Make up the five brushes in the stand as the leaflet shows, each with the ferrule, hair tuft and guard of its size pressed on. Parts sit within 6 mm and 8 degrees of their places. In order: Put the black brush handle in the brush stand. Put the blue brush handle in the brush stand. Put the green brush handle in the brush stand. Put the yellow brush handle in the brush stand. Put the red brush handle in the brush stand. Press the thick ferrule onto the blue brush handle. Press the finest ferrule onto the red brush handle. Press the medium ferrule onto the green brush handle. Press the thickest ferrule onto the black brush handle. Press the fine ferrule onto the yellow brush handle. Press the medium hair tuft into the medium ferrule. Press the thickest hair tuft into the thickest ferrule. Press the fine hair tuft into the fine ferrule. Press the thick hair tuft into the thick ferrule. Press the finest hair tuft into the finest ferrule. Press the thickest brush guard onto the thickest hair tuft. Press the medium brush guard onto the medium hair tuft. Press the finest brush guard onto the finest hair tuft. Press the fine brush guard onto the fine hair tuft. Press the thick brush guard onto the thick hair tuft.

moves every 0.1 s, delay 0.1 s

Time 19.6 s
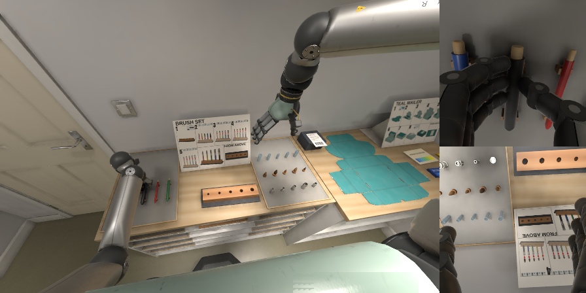C548 R551594349500600500401500486126t500425645i523574647m500574647r477574647e603502298 L401679339500600501599500516008t500514644i523489646m500488647r477488646e422633256 E492548

L501499499
L501496499
L502492498
L502489497502501500500t500490495i500507497m500507497r500508497
L502484497504501501500t500498500i500501500m500504499r500502500
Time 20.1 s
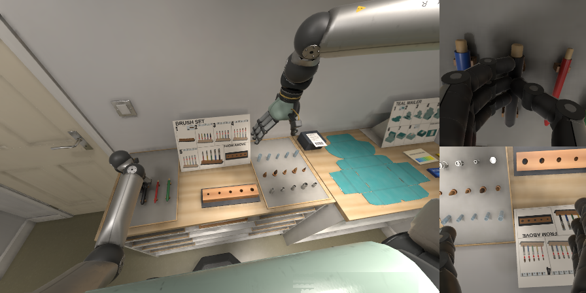C548 R551594349500600500401500486126t500425645i523574647m500574647r477574647e603502298 L401677339500600501599500515000t500504640i523495644m500493645r477495644e419632257 E492548

L502479497507500501500t500497500i500499501m500507498r500500501
L500501499500500500500t500496499i500500501
Lt500494498i500502500m500509497r500502500
Lt500492496i500503499r500503499
Lt500492496i500503499m500510496r500503499
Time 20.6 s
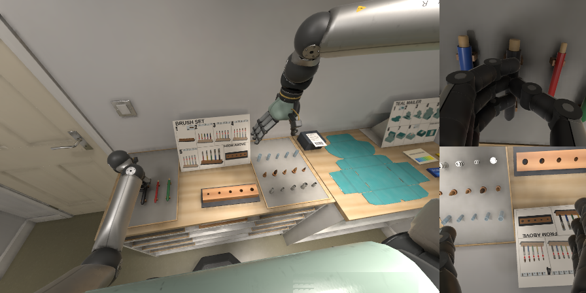C548 R551594349500600500401500486126t500425645i523574647m500574647r477574647e603502298 L402675338499600504599500515000t500504641i523498644m500492646r477498644e418633255 E492548

Lt500491496i500503499m500511496r500503499
Lt500508504i500490503m500498500r500490503
Lt500512505i500485504m500495500r500485504
Lt500515504i500483504m500492500r500483504
Lt500515502i500486502m500490500r500486502
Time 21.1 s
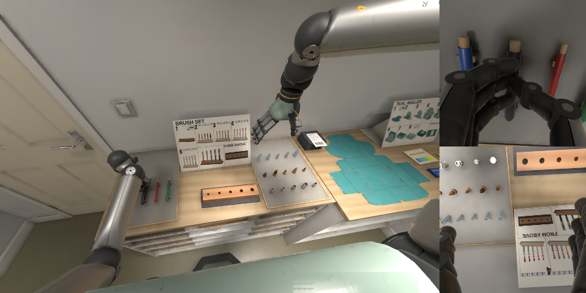C548 R551594349500600500401500486126t500425645i523574647m500574647r477574647e603502298 L402675338499600504599500515000t500508643i523494645m500490647r477494645e418633255 E492548

Lt500514500i500487500m500488500r500487500
Lt500512500i500489500m500489500r500489500
Li500493500m500493500
Lt500504500
hold
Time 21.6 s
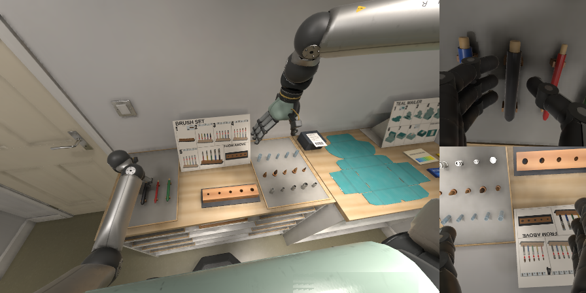C548 R551594349500600500401500486126t500425645i523574647m500574647r477574647e603502298 L402675338499600504599500515033t500526645i523475647m500475647r477475647e418633255 E492548

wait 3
L499500499
L499502499
L500503499499500500500
L500504499
L500505499499500499500
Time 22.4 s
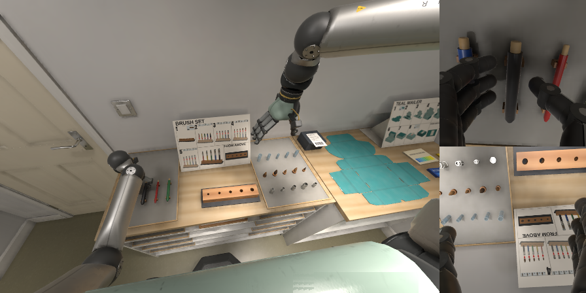C548 R551594349500600500401500486126t500425645i523574647m500574647r477574647e603502298 L402676338499600503599500515036t500527645i523474647m500474647r477474647e419633255 E492548

L500505499
L500505499499499500500
L499505499
L499504499499500500500
L500503499
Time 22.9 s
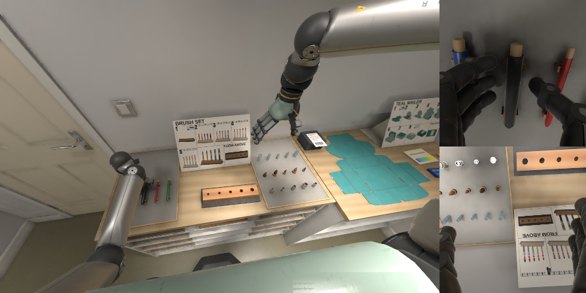C548 R551594349500600500401500486126t500425645i523574647m500574647r477574647e603502298 L402679338500600501599500515036t500527645i523474647m500474647r477474647e420633256 E492548

L500502499
hold
hold
L501501499t500499500i500502500m500501500r500502500
Lt500495500i500505500m500505500r500505500
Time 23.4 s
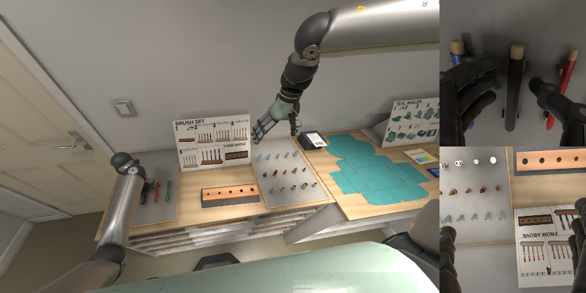C548 R551594349500600500401500486126t500425645i523574647m500574647r477574647e603502298 L402680338500600500599500515036t500527645i523474647m500474647r477474647e421633256 E492548

Li500505500r500505500
L500500500500501500500t500495500i500505500m500505500r500506500
Lt500495500i500505500m500505500r500505500
L500499499t500495500i500505500m500505500r500505500
Lt500495500i500505500m500505500r500506500
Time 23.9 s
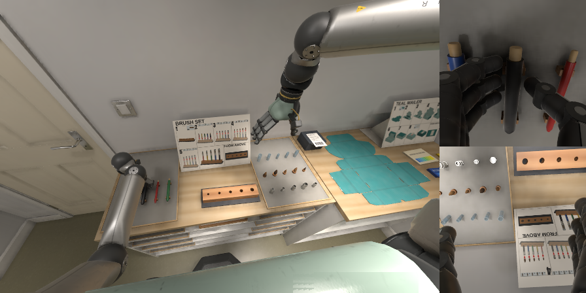C548 R551594349500600500401500486126t500425645i523574647m500574647r477574647e603502298 L402681339500600500599500514023t500521645i523481647m500481647r477481647e422633257 E492548

Lt500495500i500505500m500505500r500506500
Lt500495500i500501500m500505500r500506500
Lt500501500m500505500r500501500
Lt500495498i500504498m500502499r500503498
Lt500487494i500509497m500506497r500508497
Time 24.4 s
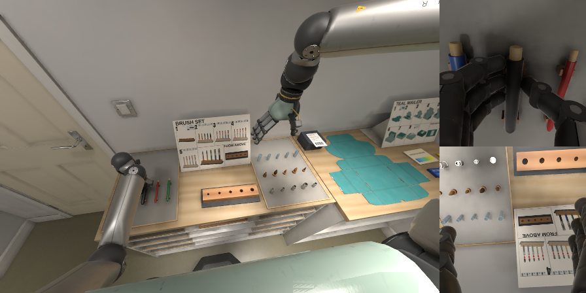C548 R551594349500600500401500486126t500425645i523574647m500574647r477574647e603502298 L402681339500600500599500514015t500518645i523484647m500486647r477486647e421633257 E492548

Lt500478490i500513495m500510495r500512495
Lt500478489i500513495m500512495r500513495
Lt500479490
Lt500485494i500509497m500509497r500510496
Lt500486494m500508497
hold
Lr500509497
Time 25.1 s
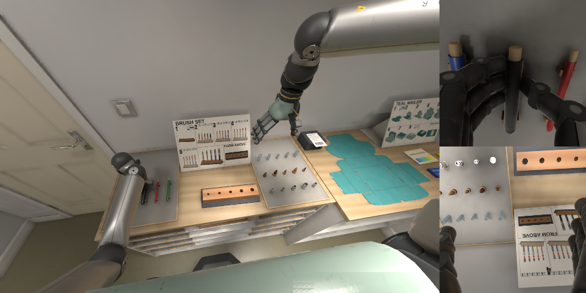C548 R551594349500600500401500486126t500425645i523574647m500574647r477574647e603502298 L402681339500600500599500514013t500516644i523485646m500486646r477486647e422633256 E492548

Le505501500
Le510503497
Le511504496
Lt500484493i500510497m500510496r500511496e511504497
Lt500482492i500511496m500511496r500512495e511503498
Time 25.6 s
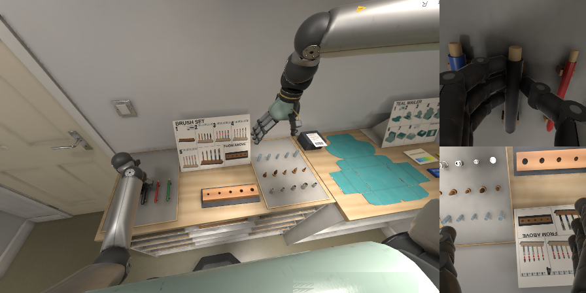C548 R551594349500600500401500486126t500425645i523574647m500574647r477574647e603502298 L402681339500600500599500514013t500516644i523485646m500486646r477486647e424634255 E492548

Lt500480490i500512495m500512495r500513494e511502499
Le511502501
Lr500513495
Li500512496e509500503
Le511499505
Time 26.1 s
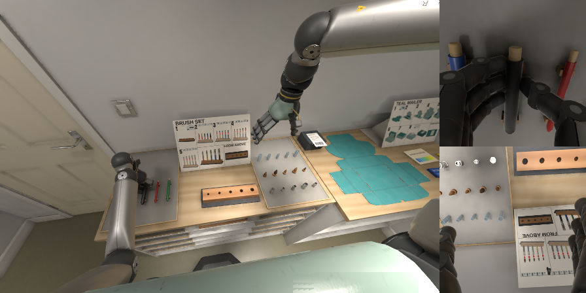C548 R551594349500600500401500486126t500425645i523574647m500574647r477574647e603502298 L402681339500600500599500514012t500516644i523486646m500486646r477487646e430635254 E492548

Lt500482492i500510497m500511496r500512496
Lt500481491i500511496r500513495e507499507
Lt500480490i500512495m500512495e509498510
Lt500482492i500511496m500511496r500512495e507497510
Lt500480491i500512496m500512495r500513495e505496510
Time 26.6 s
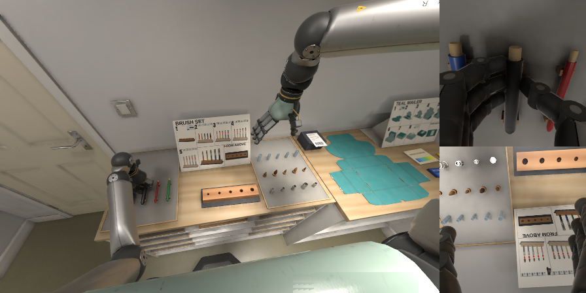C548 R551594349500600500401500486126t500425645i523574647m500574647r477574647e603502298 L402681339500600500599500514012t500515644i523486647m500486646r477486647e435635256 E492548

Lt500482492i500511496m500511495r500512495e504496511
Lt500483493i500510497m500511496e504495513
Lt500486495i500508497m500509497r500510496e503495514
Le502494514
Lt500486494
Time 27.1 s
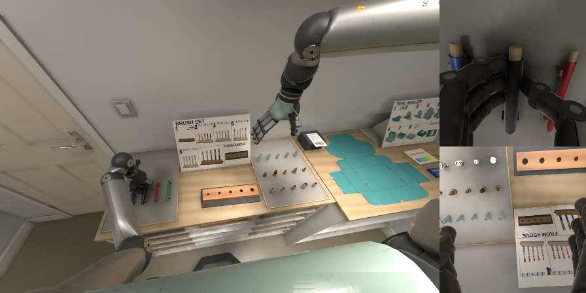C548 R551594349500600500401500486126t500425645i523574647m500574647r477574647e603502298 L402681338500600500599500514013t500516644i523486647m500486646r477487647e438633261 E492548

L501497499
L500495498t500483493i500509497m500510496r500511496
L500493499t500481491i500510496m500511495r500512495
L500491500502500500500t500482492m500511496
L501489500505499501500t500486494i500508497m500508497r500509497
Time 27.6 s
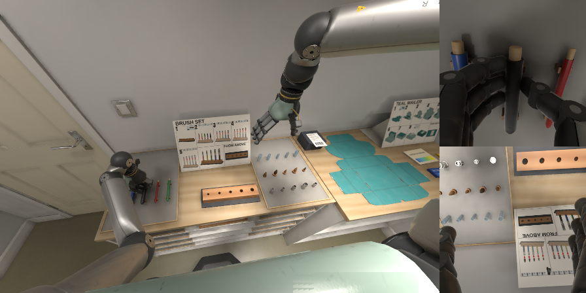C548 R551594349500600500401500486126t500425645i523574647m500574647r477574647e603502298 L402679339500600501599500514012t500516644i523486647m500486646r477487647e440632264 E492548

L500486500510499502500
L499484501515500502500
L499484502517500502500
L500485502517500502500
L501486502516501502500
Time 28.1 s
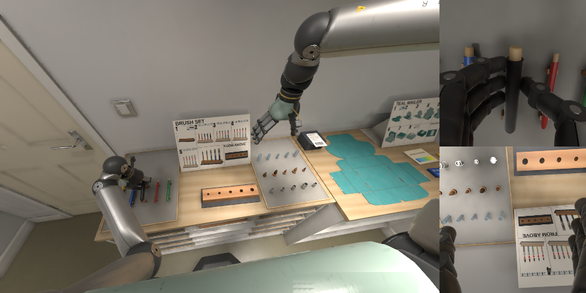C548 R551594349500600500401500486126t500425645i523574647m500574647r477574647e603502298 L402671340497597524599500515013t500516644i523486647m500486646r477486647e445635258 E492548

L503487503516503502500
L507488504516505501500
L510489504515506501500t500485493m500509496r500510496e505503487
L512489504514507500500t500486494
L513488505515508500500t500485493
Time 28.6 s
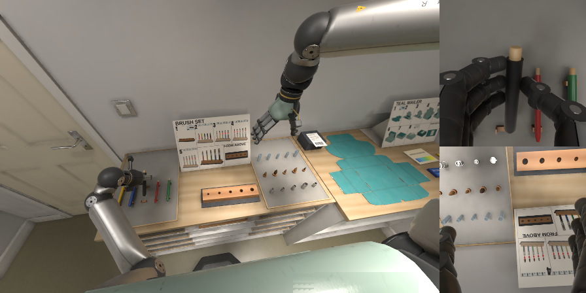C548 R551594349500600500401500486126t500425645i523574647m500574647r477574647e602502298 L405664344497586551600499507013t500516644i523486647m500486646r477486647e450637249 E492548

L516489506515508500500t500485494m500509497e499504480
L517490506514509500500e490505476
L518491506514509499500t500482492i500509496m500510496r500511495e488504475
L518491505514508499500t500480491i500511496m500512495r500512495
L520491504514508499500t500479490r500513495
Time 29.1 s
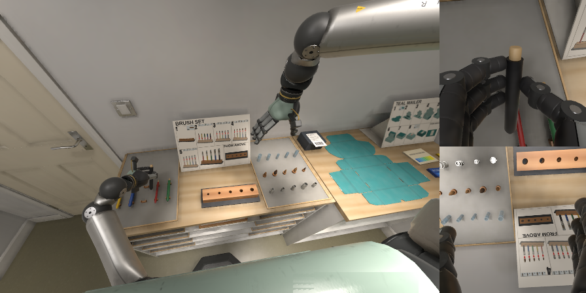C548 R551594349500600500401500486126t500425645i523574647m500574647r477574647e602502298 L415659348507570571600499491012t500516644i523486646m500486646r477487646e449640238 E492548

L521491503513507499500
L522492502512506498500t500484493i500508497m500509496r500510496e504501483
L524493500512506498500t500486494m500508497r500509497e499502478
L527493498513506497500t500484493i500509497m500510496r500510496e503500476
L532493496513505496500t500481492i500510497m500511496r500512496e505499474
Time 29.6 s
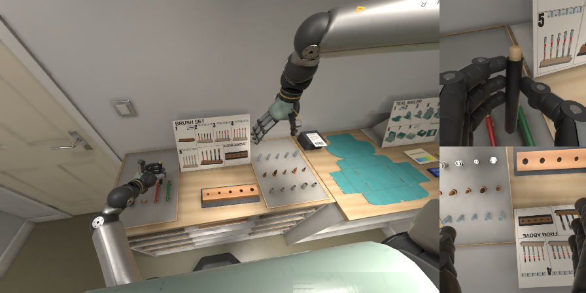C548 R551594349500600500401500486126t500425645i523574647m500574647r477574647e602502298 L427654350518551584598500478012t500516644i523486646m500486646r477487647e451640228 E492548

L536493495513505496500t500482492r500511496e507498475
L539493494513506496500t500484493i500509497m500509496r500510496e505497475
L541493494513506496500t500486494i500508497m500509497r500509496e508495478
L542494493512506496500t500485494r500510496e505496479
L545494492511506496500t500486494r500509496e506496481
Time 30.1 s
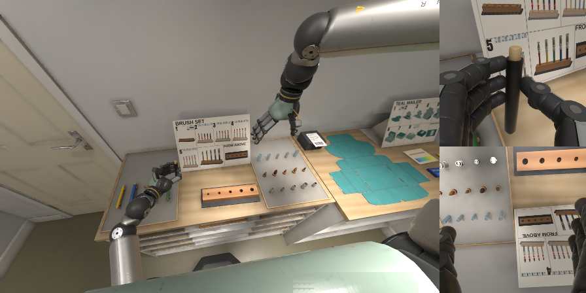C548 R551594350500600500401500486126t500425645i523574647m500574647r477574647e602502298 L449650348531528591595500468012t500516644i523486647m500486646r477487646e455639214 E492548

L547495491511506496500e502496481
L548496491510505496500e503495484
L548497490508505497500e500497487
L547497491507505497500e501498491
L546498491506505497500e497499493
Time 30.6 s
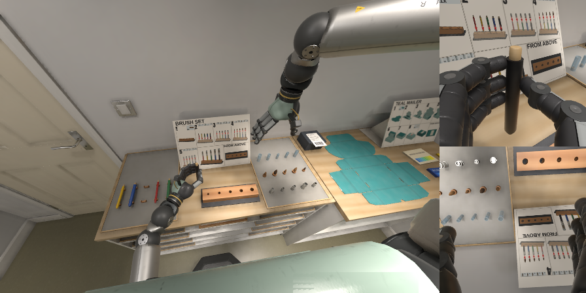C548 R551594350500600500401500486126t500425645i523574647m500574647r477574647e602502298 L475648344541510591591500459013t500516644i523486647m500486646r477487646e457636204 E492548

L543498492504504498500
L542498492503504499500e503499498
L543498493502504499500e499500500
L542500492501504499500
L541501492501503499500e503500503
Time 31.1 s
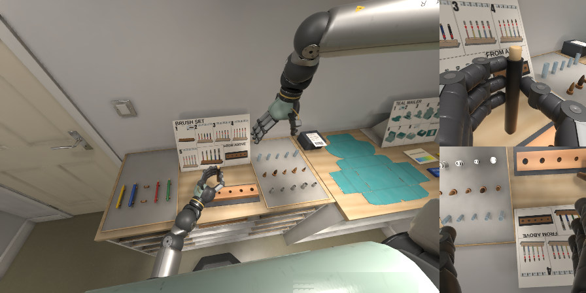C548 R551594350500600500401500486126t500425645i523574647m500574647r477574647e602502298 L500647340548503588588500452013t500516644i523486647m500486646r477487646e457635202 E492548

L541502493501503499500e499501504
L540504493501503499500e496503508
L539505493501503499500e501502508
L540505493e501503511
L542505494500502500500e501504514
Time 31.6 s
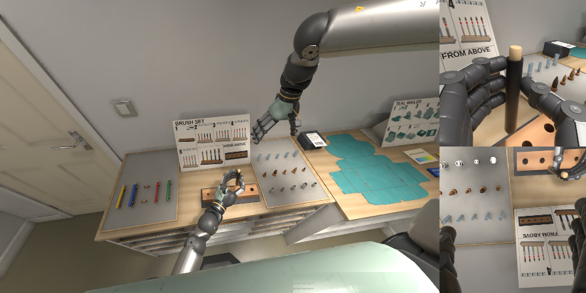C548 R551594350500600500401500486126t500425645i523574647m500574647r477574647e602502298 L523650337553501585585499447012t500516644i523486647m500486646r477487646e458636204 E492548

L538505494500502500500e501503515
L532504495501502500500e503502515
L523502496e502502512
L513501497e500502509
L505499498
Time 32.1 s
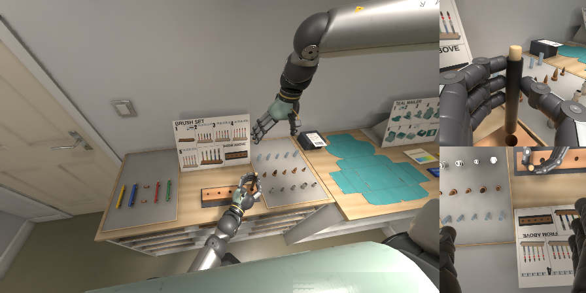C548 R551594350500600500401500486126t500425645i523574647m500574647r477574647e602502298 L540652335555500584584500445012t500516644i523486647m500486646r477487646e459637211 E492548

hold
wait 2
L500500499
hold
L499499499
hold
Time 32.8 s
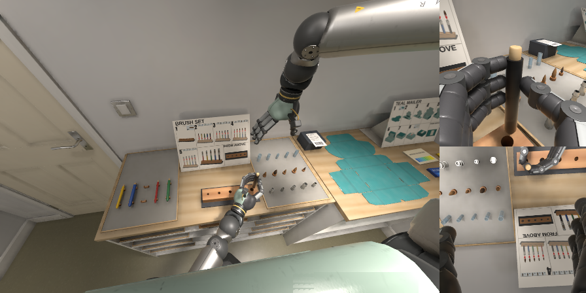C548 R551594350500600500401500486126t500425645i523574647m500574647r477574647e602502298 L541652335555500584584500445012t500516644i523486647m500486646r477487646e459637212 E492548

L498500498
L498501497500500501500
L497502497501500501500
L497502497501500501500
L498503497501500501500
L498503497501500501500
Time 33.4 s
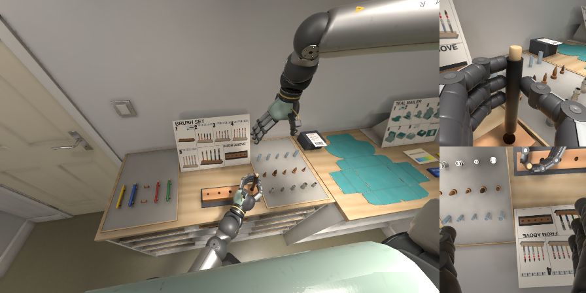C548 R551594350500600500401500486126t500425645i523574647m500574647r477574647e602502299 L540653334555500584583502445012t500516644i523486647m500486646r477487646e458638211 E492548

L498503497
L499503498
L500504499
L499503499
L499503499r500508497
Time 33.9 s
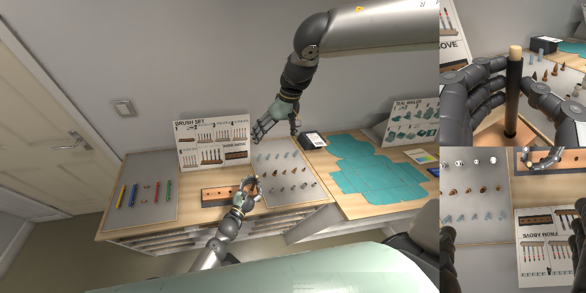C548 R551594350500600500401500486126t500425645i523574647m500574647r477574647e602502299 L540656334555500584583503445012t500516644i523486647m500486646r477487646e458638212 E492548

L499504499
L499504499
L499504499
L499504499
L499504498
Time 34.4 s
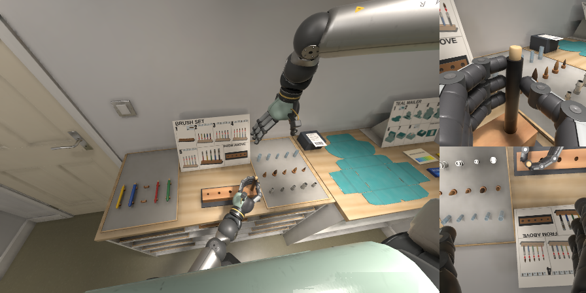C548 R551594350500600500401500486126t500425645i523574647m500574647r477574647e602502298 L540658334555500584583503445012t500516644i523486647m500486646r477487646e458638212 E492548

L500504498
L500504499
L499504499
L499504499
L499504499
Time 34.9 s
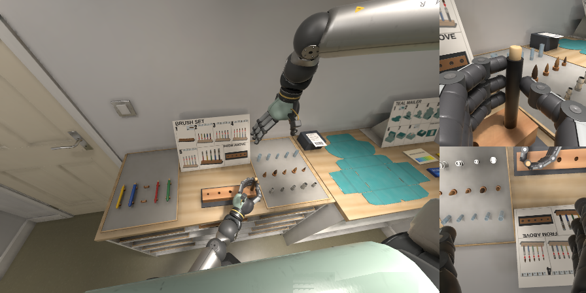C548 R551594350500600500401500486126t500425645i523574647m500574647r477574647e602502298 L540661333555500584583503445012t500516644i523486647m500486646r477487646e458638213 E492548

L499504499
L499505499
L499505499
L499505499
L499504499
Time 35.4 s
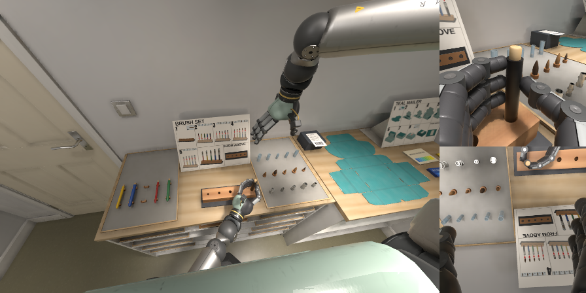C548 R551594350500600500401500486126t500425645i523574647m500574647r477574647e602502298 L540664333555500584583503445012t500516644i523486647m500486646r477487646e458638214 E492548

L499503499
L499503499
L499504499t500483493i500509496m500510496r500509497
L499499499t500480491i500511495m500512495r500511496
hold
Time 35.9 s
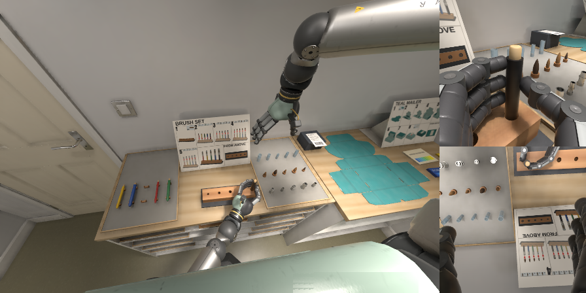C548 R551594350500600500401500486126t500425645i523574647m500574647r477574647e602502299 L540665334555499583583503445012t500516644i523486647m500486646r477487646e458638215 E492548

hold
Li500511496
hold
hold
L499500498t500486494i500508497m500509496r500508497
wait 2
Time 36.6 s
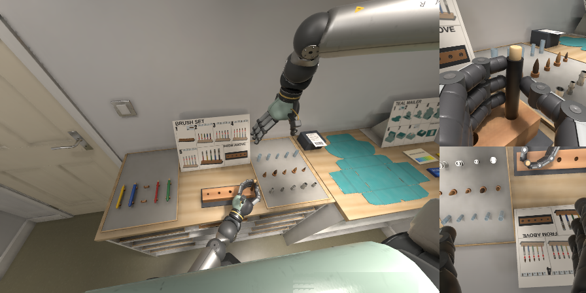C548 R551594350500600500401500486126t500425645i523574647m500574647r477574647e602502299 L540665333555500584583503445012t500516644i523486646m500486646r477487646e458638214 E492548

L500501499t500483493i500509497m500510496r500509497
L500502499t500481491i500510496m500511495r500510496
Lt500479490i500511496m500512495r500511496
hold
L499502499
hold
hold
L499499499500500500500
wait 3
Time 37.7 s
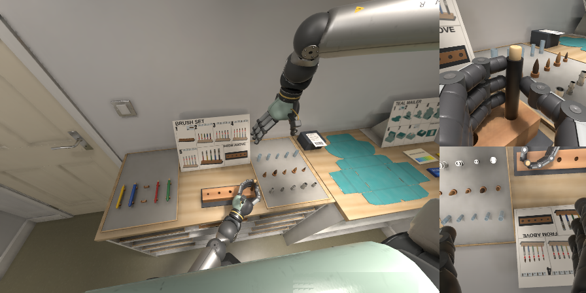C548 R551594350500600500401500486126t500425645i523574647m500574647r477574647e602502299 L540665333555500584583503445012t500516644i523486646m500486646r477487646e458638214 E492548

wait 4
Lt500484493i500509497m500509496r500509497
Lt500495498i500503499m500503499r500503499
Lt500501500i500499500m500499500r500499500
hold
Li500499500m500499500r500499500
Lt500501500i500499500m500499500r500499500
Lt500503500i500497500m500497500r500497500
Lt500508500i500493500m500494500r500492500
Lt500510500i500491500m500491500r500490500
Lt500507500
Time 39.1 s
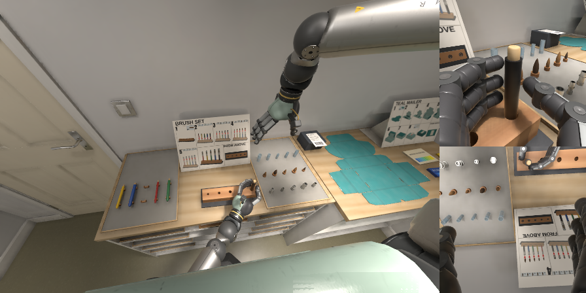C548 R551594350500600500401500486126t500425645i523574647m500574647r477574647e602502298 L540665333555500584583503445024t500522645i523480647m500481646r477480647e458638214 E492548

Lm500495500
hold
hold
hold
hold
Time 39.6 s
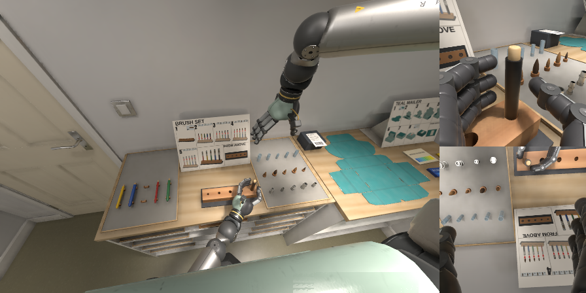C548 R551594350500600500401500486126t500425645i523574647m500574647r477574647e602502298 L540665333555500584583503445036t500527645i523474647m500474646r477474647e458638214 E492548

L497500496
L495501493
L492500488
L490498486
L492497487
L494498491
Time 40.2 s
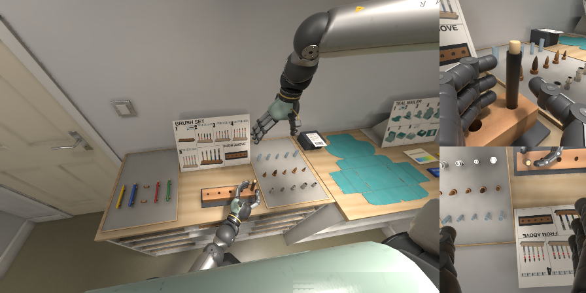C548 R551594350500600500401500486126t500425645i523574647m500574647r477574647e602502298 L537665329555500584583503445036t500527645i523474647m500474646r477474647e455638210 E492548

L497499495
hold
hold
hold
hold
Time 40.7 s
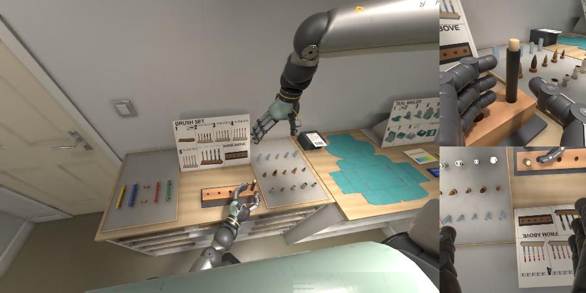C548 R551594350500600500401500486126t500425645i523574647m500574647r477574647e602502299 L536665327555500584583503445036t500527645i523474647m500474646r477474647e454637208 E492548

hold
hold
L498498499
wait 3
L495499497500499500500
L489497496500498499500
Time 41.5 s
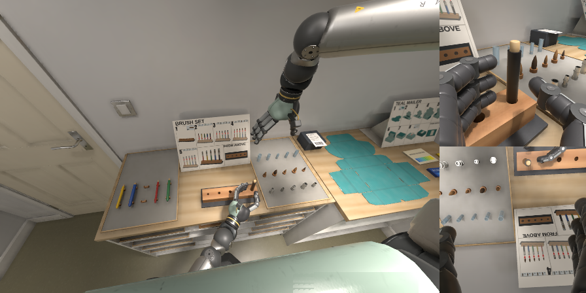C548 R551594350500600500401500486126t500425645i523574647m500574647r477574647e602502299 L536665327555500584583503445036t500527645i523474647m500474646r477474647e454637208 E492548

L480494494499496499500
L471492493499494498500
L465491492499493498500
L460491493499493499500
L458491495499492500500
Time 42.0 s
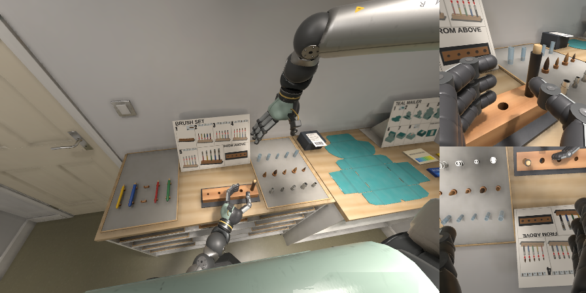C548 R551594350500600500401500486126t500425645i523574647m500574647r477574647e602502299 L523662325548500588588500452036t500527645i523474647m500474646r477474647e450636199 E492548

L457491498498492500500
L456491501498493500500
L456491503499493500500
L456492504499493501500
L456492504498493501500
